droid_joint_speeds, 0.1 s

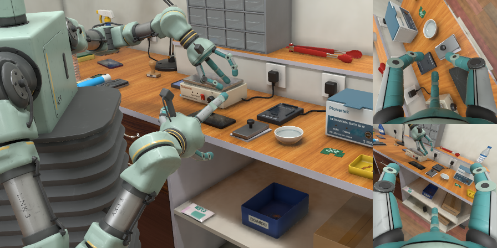R joints 13 26 -6 134 -119 75 -123, 406 -53 219, 34 93 -13, 90 -36 -25, 142, tips 0 -82 147, 71 41 147, -71 41 147. L joints 18 73 -10 121 -127 73 -131, 494 371 173, 63 -30 -72, -70 -63 -35, 50, tips 0 33 147, 28 -17 147, -29 -16 146. Torso joints 305. Camera 420 -1056 643, -4 92 -39, 100 1 -8

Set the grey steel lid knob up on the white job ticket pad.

[0.00, 0.00, 0.00, 0.00, 0.00, 0.00, 0.00, 0.00, 0.000, 0.000, 0.000, 0.000, 0.000, 0.000, 0.000, 0.000, 0.000, 0.00, 0.00, 0.00, 0.00, 0.00, 0.00, 0.00, 0.65, 0.000, 0.000, 0.000, 0.000, 0.000, 0.000, 0.000, 0.000, 0.000, 0.000]
